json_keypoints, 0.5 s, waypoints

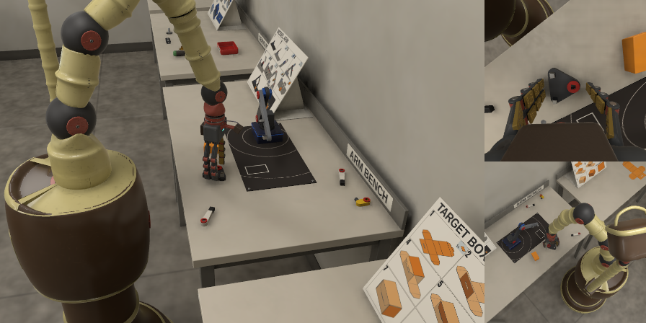R 442 144 26, 0 -1 -100, 49 87 -1, 92. Base. Camera 249 -1201 901, 17 83 -53, 98 -21 0
{"arm": {"points": [442.3, 145.0, 145.7, 414.4, 95.2, 26.2, 469.2, 192.9, 25.3]}, "base": [0.0, 0.0, 0.000]}

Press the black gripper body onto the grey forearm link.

{"arm": {"points": [441.8, 144.9, 141.8, 417.6, 100.9, 22.0, 466.0, 187.2, 21.5]}, "base": [0.4, -0.8, 0.001]}
